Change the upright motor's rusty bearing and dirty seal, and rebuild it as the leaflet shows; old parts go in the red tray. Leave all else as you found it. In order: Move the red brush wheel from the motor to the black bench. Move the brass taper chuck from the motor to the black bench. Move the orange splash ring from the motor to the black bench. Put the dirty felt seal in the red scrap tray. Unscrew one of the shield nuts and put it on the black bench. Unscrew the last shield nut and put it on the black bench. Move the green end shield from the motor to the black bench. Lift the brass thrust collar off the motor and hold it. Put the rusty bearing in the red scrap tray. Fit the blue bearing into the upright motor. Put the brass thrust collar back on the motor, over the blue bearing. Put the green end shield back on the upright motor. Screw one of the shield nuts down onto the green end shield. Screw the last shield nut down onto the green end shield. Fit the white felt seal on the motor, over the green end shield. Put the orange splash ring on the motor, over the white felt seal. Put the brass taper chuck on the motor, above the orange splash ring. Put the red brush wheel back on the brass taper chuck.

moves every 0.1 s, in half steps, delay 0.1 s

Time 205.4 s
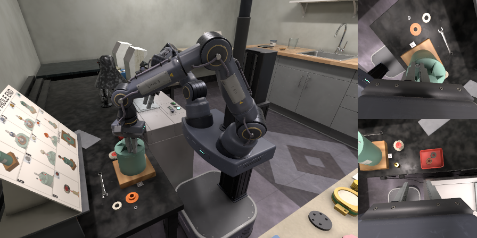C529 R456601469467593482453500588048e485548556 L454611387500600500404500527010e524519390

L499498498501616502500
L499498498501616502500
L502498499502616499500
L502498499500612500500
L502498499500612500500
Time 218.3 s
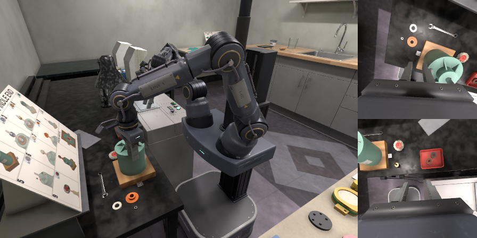C529 R456601469467593482453500588048e485548557 L458608374500600500432500573026e529519379

L508536461498462501500
L508538461498462501500
L506538461500462500500
L504540462501464502500
L505540464501464502500
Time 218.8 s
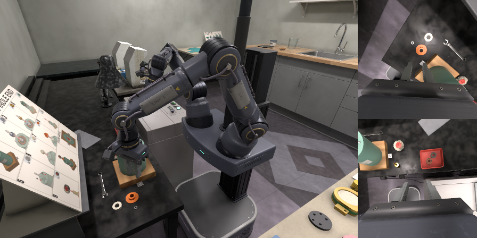C529 R456601469467593482453500588048e485548557 L459619363501600500411501545026e526522377

L505544464500464500500
L501548463500462500500
L500548469500466500500
L502544475498472501500
L502538483498482501500
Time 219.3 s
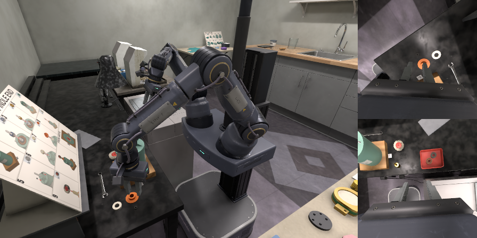C529 R456601469467593482453500588048e485548557 L459631354501600500401500513026e520527374

L502530491501492502500
L501516498
L502504499500500500500
hold
hold
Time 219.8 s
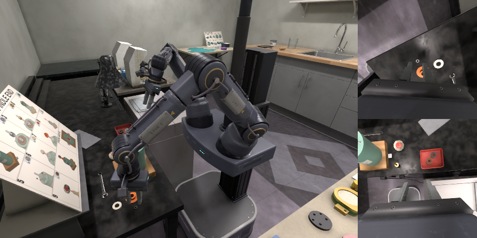C529 R456601469467593482453500588048e485548557 L459638352500600500400500504026e517530373

hold
L502514501
L502528501500502500500
L502534499
L502528499501502502500
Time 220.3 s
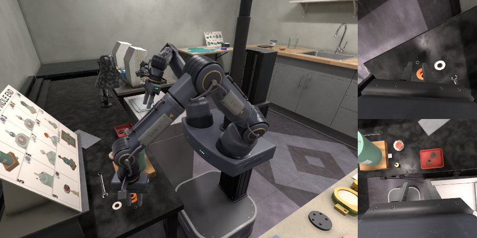C529 R456601469467593482453500588048e485548557 L459641352501600500400501505026e516532373

L502522499
L502518501
hold
L502502499
hold
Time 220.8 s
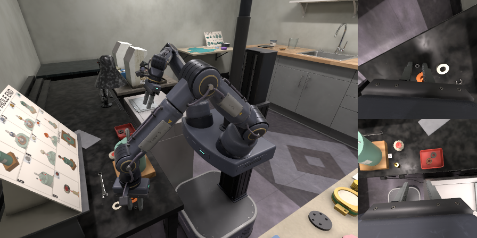C529 R456601469467593482453500588048e485548557 L459646352500600500400500506026e513534372

L502498499500500500474
hold
hold
hold
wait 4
L502478499
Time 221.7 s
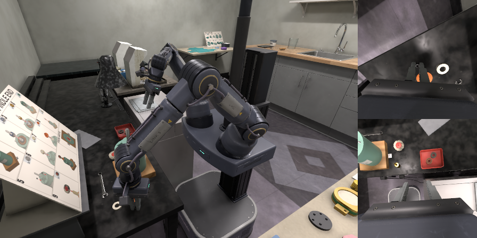C529 R456601469467593482453500588048e485548557 L459646352500600500400500506009e513534372

L499454502500498500500
L489430515500488500500
L478418528500476500500e517472526
L469414539500468500500e512476532
L466418544500462500500
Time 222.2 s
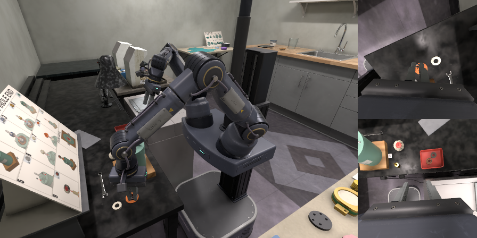C529 R456601469467593482453500588048e485548557 L457633355500600500400500497009e517529375

L465426548500460500500
L464434551500462500500
L465442555500462500500
L465446557500462500500
L466450561500462500500
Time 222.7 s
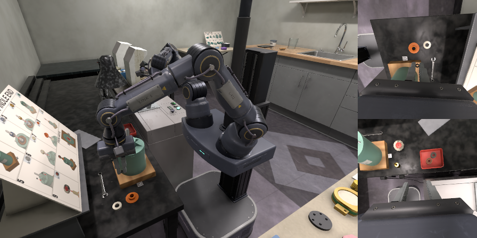C529 R456601469467593482453500588048e485548556 L446613369500600500409500460009e516525388

L469452564500462500500
L473458569500462500500
L477462576500462500500
L487468584500464500500
L499476589501464502500
